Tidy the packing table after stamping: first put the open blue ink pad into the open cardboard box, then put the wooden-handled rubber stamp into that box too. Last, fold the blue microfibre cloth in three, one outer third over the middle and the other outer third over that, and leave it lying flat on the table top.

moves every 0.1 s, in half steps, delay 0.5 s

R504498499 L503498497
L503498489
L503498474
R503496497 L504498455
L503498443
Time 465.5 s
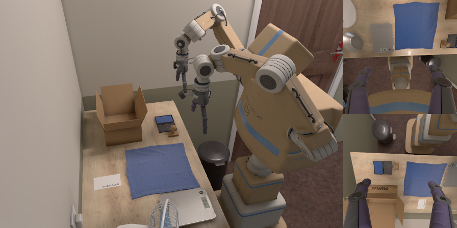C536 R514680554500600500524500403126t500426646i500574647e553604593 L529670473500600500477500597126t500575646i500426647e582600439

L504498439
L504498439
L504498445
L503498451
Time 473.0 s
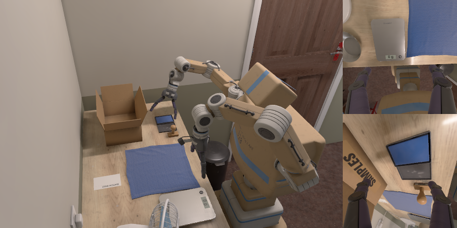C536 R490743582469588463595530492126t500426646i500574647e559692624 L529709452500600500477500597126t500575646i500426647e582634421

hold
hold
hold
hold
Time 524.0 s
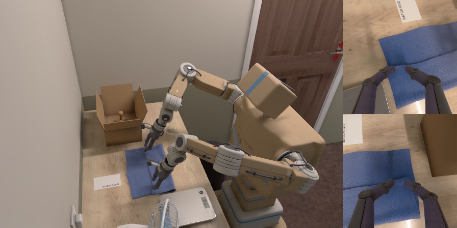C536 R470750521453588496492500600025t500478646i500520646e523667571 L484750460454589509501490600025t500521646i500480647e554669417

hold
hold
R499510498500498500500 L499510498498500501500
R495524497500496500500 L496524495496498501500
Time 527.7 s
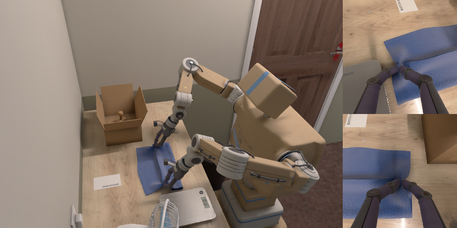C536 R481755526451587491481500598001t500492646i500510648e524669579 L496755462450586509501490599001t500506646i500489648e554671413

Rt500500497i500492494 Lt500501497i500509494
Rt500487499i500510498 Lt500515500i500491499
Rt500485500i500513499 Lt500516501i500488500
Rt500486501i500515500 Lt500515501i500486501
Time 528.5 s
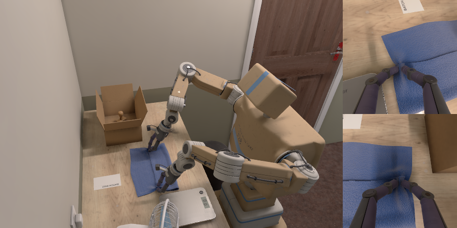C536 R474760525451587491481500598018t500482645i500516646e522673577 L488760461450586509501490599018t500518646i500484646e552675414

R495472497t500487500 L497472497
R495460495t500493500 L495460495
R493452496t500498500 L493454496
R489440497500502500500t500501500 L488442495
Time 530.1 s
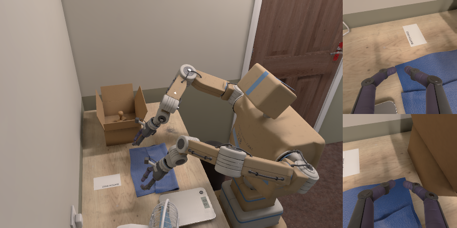C536 R452745521435575509513500599015t500483644i500514644e520671558 L469745452434575501500498600015t500517644i500486643e553672416

L502498499
hold
hold
hold
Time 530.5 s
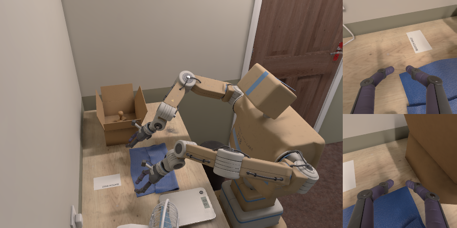C536 R448746520431571515521500598026t500478646i500521646e520673552 L465746450429571499499500600026t500522646i500479646e552674417

hold
hold
R502496501
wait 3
R513498503499496498500 L513496503501500498500
R527498507498490494500 L525498508501500496500
R544498511497482490500e506480546 L539498512502500491500e504486501
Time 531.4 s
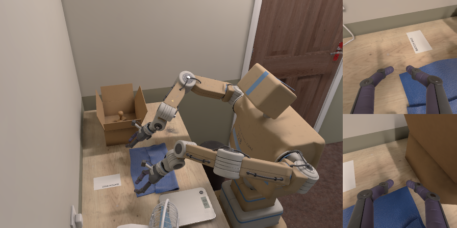C536 R448746521431571515521500598027t500478646i500522646e520673552 L465746450429571499499500600027t500522646i500478646e552674417

R556498516499476488500 L550498515503500487500e506482500
R563498518500472484500 L559500517504502484500
R565500518500472484500 L562500520504502484500
R564500516500472484500 L562502520504502482500
R564504516502472483500 L559504519504500482500
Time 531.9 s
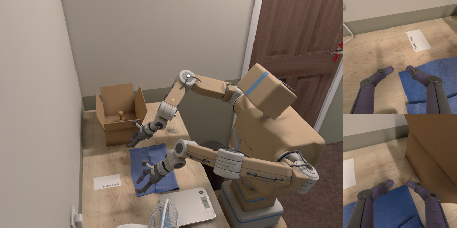C536 R451746521432573511516500599027t500478646i500522646e520671558 L468746451431572500499499600027t500522646i500478646e553672417

R554518514502476485500 L548518516500500485500
R540534510501482489500 L536536511497500490500
R520544505 L520546505495498495500
R508544500 L507544502493498498500
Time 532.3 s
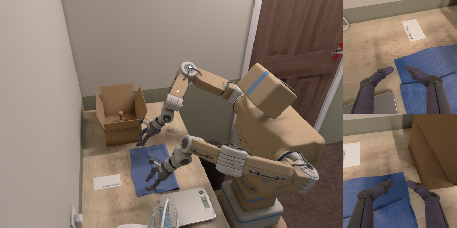C536 R463747524439579498497500600027t500478646i500522646e523667572 L480747455439579502500497600027t500522646i500478646e555668415

R504536499 L504536499
R503526497t500505500i500495500 L504526499t500496500i500504500
R503510495 L503512503
R502500493t500505500i500495500 L502502506t500496500i500504500
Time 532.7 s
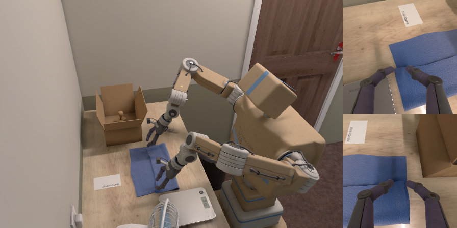C536 R473752527447584490482500598027t500478646i500522646e524670580 L488753458446584502500498600027t500522646i500478646e554670417

R504496493t500505500i500495500 L502498506t500496500i500504500
R504498491t500505500i500495500 L504496505t500496500i500504500
R504498491t500505500i500495500 L504496507t500496500i500504500
R504496491t500505500i500495500 L502498508t500496500i500504500
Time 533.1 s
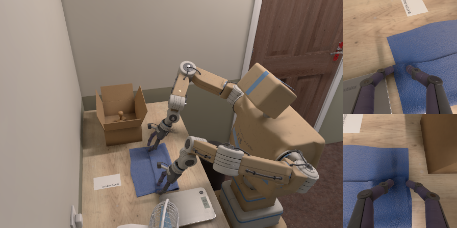C536 R473760527447584490482500598022t500480646i500520647e523674579 L489760459447584499499500600023t500520646i500480646e552674420

R504496493t500505500i500495500 L502498508t500496500i500504500
R504496493t500505500i500495500 L502498506t500496500i500505500
Rt500505500i500494500 L503496503t500496500i500505500
Rt500505500i500493499 Lt500496501i500505500
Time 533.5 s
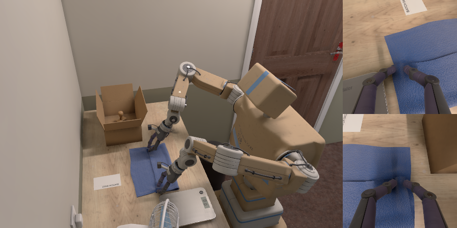C536 R474760525447584490482500598011t500487646i500514647e522674577 L489760460446584499499500600013t500515646i500485646e552674421

R503498497t500506500i500492499 Lt500496500i500506499
R503496497t500507497i500489495 Lt500494500i500507499
R506488500501500498500t500518491i500473486 L504490499504500499500t500493499i500508499
R509478502501500496500t500527483i500460474 L508478498510502497500t500492496i500512495
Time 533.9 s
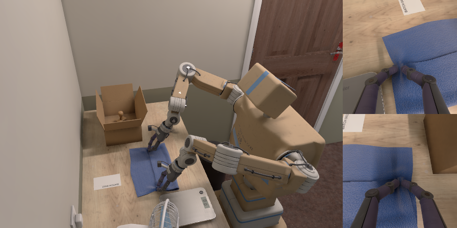C536 R474760524447584490482500598002t500492646i500511648e522674576 L488760462446584499499500600005t500510646i500488647e552675422

R516468504501500496500t500530481i500457470 L514468498512504497500t500481489i500529484
R522462506501500496500 L518462499513504494500t500471482i500542472
R532466510500500494500 L530466502511504493500t500469480i500544468
R541472512500500494500 L541472505507502494500i500544469
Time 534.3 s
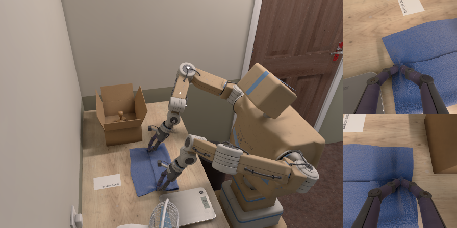C536 R474760524447584490482500598001t500493648i500510649e522673576 L489760462447585499499500600003t500508647i500489648e552674422

R547476512501500496500 L550478507505500495500
R549480513503500497500i500458471e513478509 L550482507
R542484511503500497500e512478507 L543484507501500498500
R534488509501500496500 L535488505501502498500
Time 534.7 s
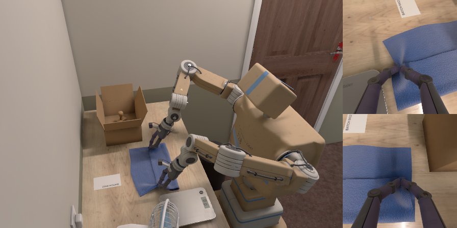C536 R477754525450586491482500598000t500493647i500510648e524669579 L491754462449586508501492600000t500507647i500490648e554670415

R520490505 L521492502
R511494501 L510494499
hold
L504498499
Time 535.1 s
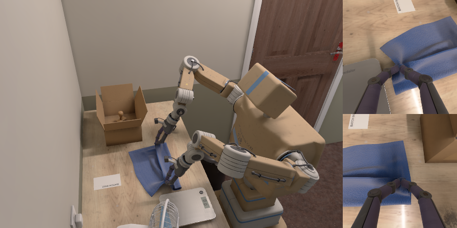C536 R487750528453588491482500598000t500493647i500510648e527665581 L501750464452587510501489599000t500507647i500490648e556666412

L504498499
hold
hold
R499504496 L488504495
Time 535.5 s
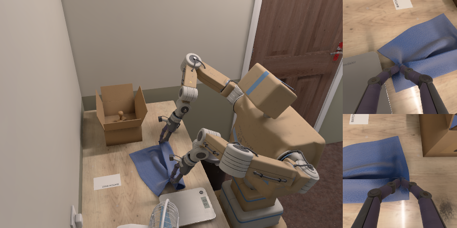C536 R490749529454588491482501598000t500493647i500510648e528664582 L504749465453587511502488599000t500507647i500490648e556665412

R495512495501500502500 L475510492499498502500
R490518494 L464514491
R488520495 L460516490499500504500
R486522495499500502500 L460520490497500505500
R484520494499500504500 L466520491495498505500
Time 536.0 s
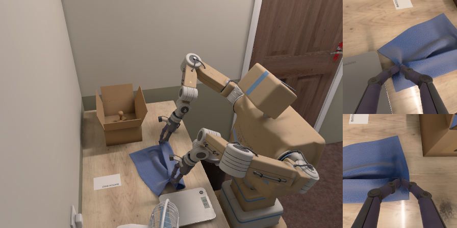C536 R490749529454588491482500598000t500493647i500510648e528664582 L503749465453587511502489599000t500507647i500490648e556666412

R481520493 L472522495493498506500
R479518493 L474522495493498506500
R480518495501500502500 L480522495493498506500
R482514495 L484518494495498504500
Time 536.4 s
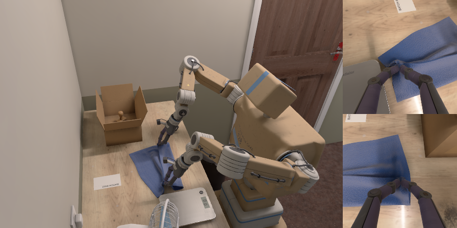C536 R487754528453588491482500598000t500493647i500510648e526668581 L495753463451587509502490600000t500507647i500490648e554670414

R488508495 L493512496497498503500
R497500497499500502500 L497506497
R501498498
hold
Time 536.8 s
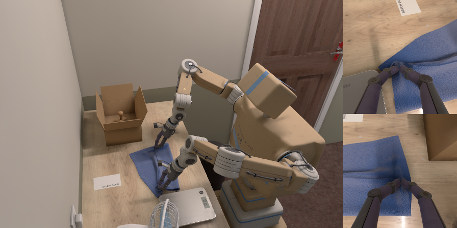C536 R482759527452587491482500598000t500493647i500510648e524671579 L489758462448585504500495600000t500507647i500490648e552674418

hold
hold
hold
hold
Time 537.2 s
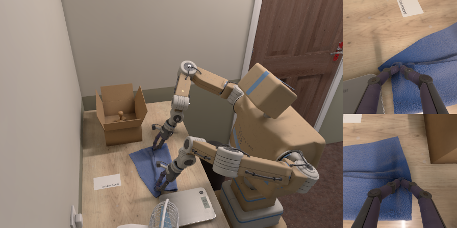C536 R480760526451587491482500598000t500493647i500510648e523673579 L488759462447585503500496600000t500507647i500490648e552675419

R501498498
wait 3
R502494499500496500500 L508498498501498498500
R502492499500494500500 L512492499505496495500
R502492499500494500500 L517488502506496492500
R502492499502492499500 L523486502506494492500
R502492499502490499500 L528490505504492493500e504488505
R502494499500490500500 L529494507504490493500
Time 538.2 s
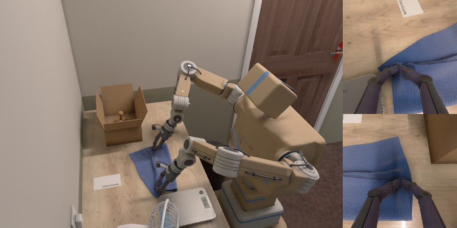C536 R480760526451587490481500598000t500493647i500510648e523673579 L488759462447585503499496600000t500507647i500490648e552675419

R502496499500490500500 L529496507504490493500
R502496499499488498500 L530498504506490492500
R502496499499488498500 L530498504506492492500
R504496499500490500500 L529500507504492491500
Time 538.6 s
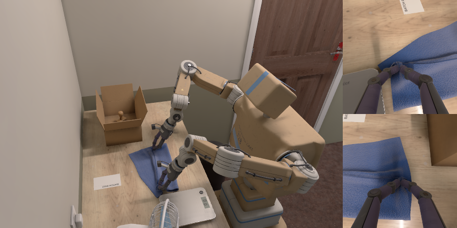C536 R480759526452587488475500597000t500493647i500510648e524672581 L491757462451587504495492600000t500507647i500490648e553673418

R504498499502490499500 L527500507504492491500
R502498499502490499500 L525500508504492493500
R502498499499492498500 L524502506504492493500
R502500499499492498500 L524502506504492493500
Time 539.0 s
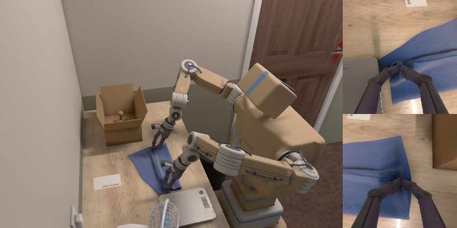C536 R480759526454587484468500595000t500493647i500510648e525673584 L497757464456590504488489599000t500507647i500490648e553672418

R502500499499492498500 L522502506502492493500
R502500501502492499500 L522504506502492493500
R504498501502492499500 L521504507502494493500
R504500499500494500500 L520504505504494493500
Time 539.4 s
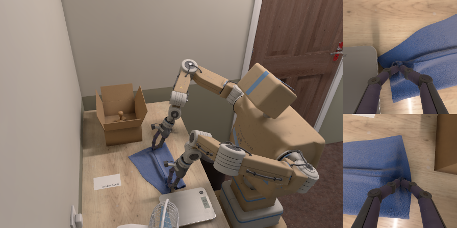C536 R480759526456588482462500592000t500493647i500510648e525674586 L502758465461592504481488597000t500507647i500490648e553672419

R502498499500496500500 L513502503
R502498499
hold
hold
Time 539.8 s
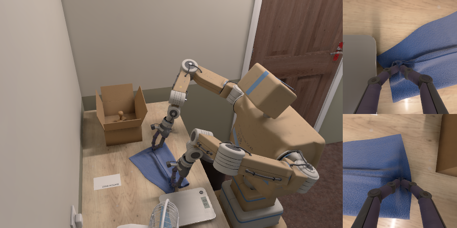C536 R480760527458588480457500590000t500493647i500510648e526674587 L506759467465594504475487596000t500507647i500490648e553672420

Rt500525484i500462475 Lt500473483i500539473
Rt500510492i500480488 Lt500489492i500521487
Rt500491498i500503497 Lt500508498i500497497
Rt500485499i500513499 Lt500515500i500488499
Rt500484500i500516500 Lt500516501i500485500
Rt500490501i500512501 Lt500514501i500485501
Rt500498501i500504501 Lt500509501i500493501
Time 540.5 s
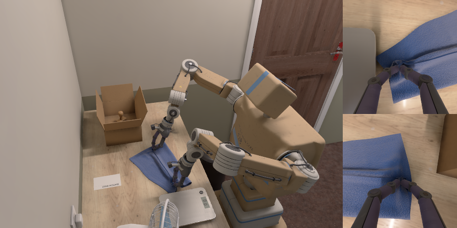C536 R480760527458588479455500589000t500493647i500509648e526675588 L507759468466594505474486595000t500507647i500490648e553673420

Rt500500501i500499500
Rt500504499i500493498 Lt500497499i500505499
Rt500508497i500487496 Lt500488497i500515496
Rt500505498i500491498 Lt500482494i500523491
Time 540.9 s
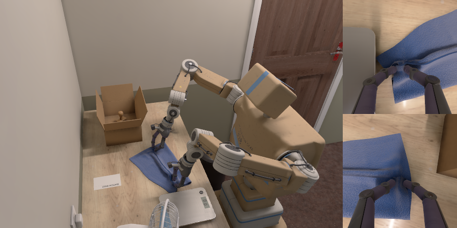C536 R480760527458588479455500589026t500477645i500521646e526675588 L508760468467594505474486595025t500521646i500480646e553673420

Rt500502500i500497500 Lt500485495i500520492
R504492499t500498501i500502501 L504492499t500493498i500509496
R504482499t500493501i500510502 L504482499t500506502i500493502
R501472498t500487501i500517502 L503474497t500517503i500479505
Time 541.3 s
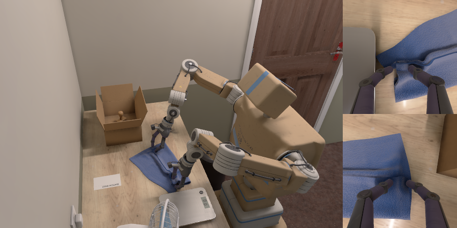C536 R480760527458588479455500589024t500478646i500519646e526675588 L507760468467594505474486596028t500524645i500479646e553673420

R501466498t500487501i500517502 L503468497t500520503i500475505
R502462499 L502464499
R502458499i500506500e510474497 L502456499
R507454494500506500500 L503454497499496498500
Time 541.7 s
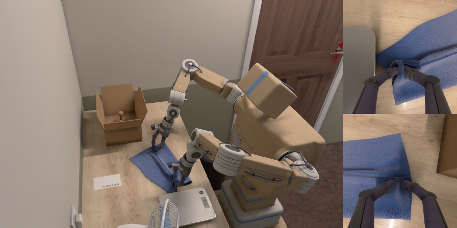C536 R480759527458588479455500589016t500481645i500514645e526674588 L508759468467594505474486596003t500513642i500493641e553672420

R513454486501514498500t500499500 L502456491503490497500
R518462476502524493500t500510500i500492500 L501464487507480494500t500489500i500511500
R523478471505532488500t500503499i500495499 L498476486508472492500t500493499i500510498
R526490468506536484500t500512497i500482495 L499490488509468489500t500497500i500503500
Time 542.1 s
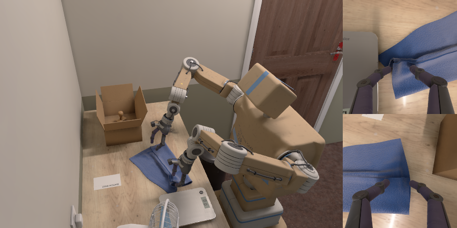C536 R480753527458588479455500589047t500468646i500531647e528670588 L508752468467594505474486596047t500533646i500469646e555668419

R525496468505534482500t500505500i500495500 L500498492509466489500t500496500i500504500
R525498470505534482500t500503501i500498501 L500502492510466491500t500491498i500513497e499500504
R525498470504536482500t500501500i500498500 L498504492510466491500t500497501i500503501e501498504
R526496468501536481500t500512496i500482494e497492437 L498502492512464492500t500493498i500510497
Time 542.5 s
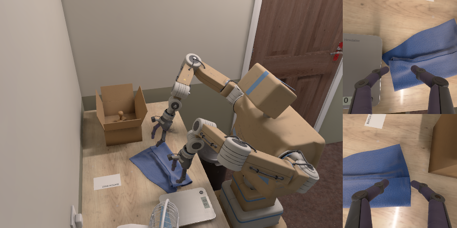C536 R483745524459590484466501594041t500472646i500529647e528663580 L507745466469595504464484592039t500528646i500472646e556665419

R526496468499536480500t500503499i500496499e502488439 L498502494512464492500t500485495i500520492
R525496470499536482500t500496502i500506503e502492446 L500500494511464493500t500502501i500496502
R525496470497536482500t500493503 L501500496510464491500i500489504
R525500470497534480500 L501502496510466491500e497506505
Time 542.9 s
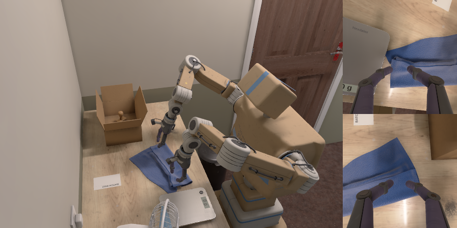C536 R487745518468595497490500600028t500477646i500522646e526660566 L507745464475597504442482580022t500521645i500482645e556665419

R524498473495534481500e503502464 L501500496508466492500
R526498472493534483500i500501500e502500470 L501498498509466494500
R526496472493536483500 L502498499511464493500
R525498470491536484500 L500496500511464493500e497504505
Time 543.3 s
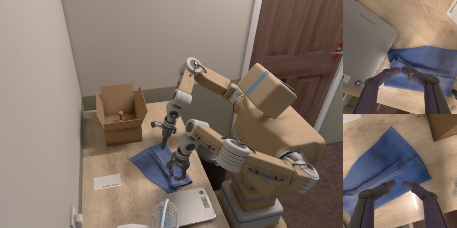C536 R492745513480598503513500599018t500481644i500516645e526658558 L506745463479598506425480563003t500512643i500492642e555666419

R524500473491536484500 L499498498509464494500
R526498474489536484500 L500496500509464494500e501500502
R526498474488534485500 L500496500511464493500
R526498472486534485500 L498496501511464493500
